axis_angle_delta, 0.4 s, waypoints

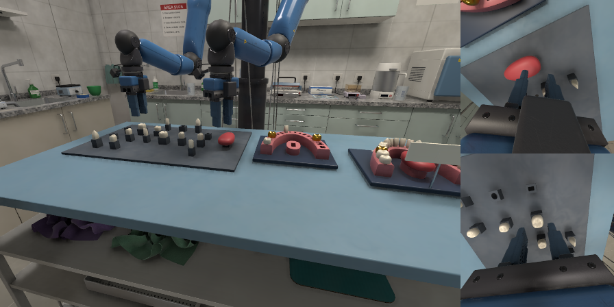R 480 -334 996, 0 0 -100, -100 0 0, 38. L 561 0 997, 0 0 -100, 83 -56 0, 33. Base. Camera 1162 164 1151, -90 -21 -38, -23 97 0

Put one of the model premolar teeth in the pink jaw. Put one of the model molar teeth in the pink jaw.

right position: 0.0 0.0 0.0
left position: -0.6 -7.1 0.1; rotation: -0.01 -0.01 1.00 32.2
base: 0.0 0.0 0.0
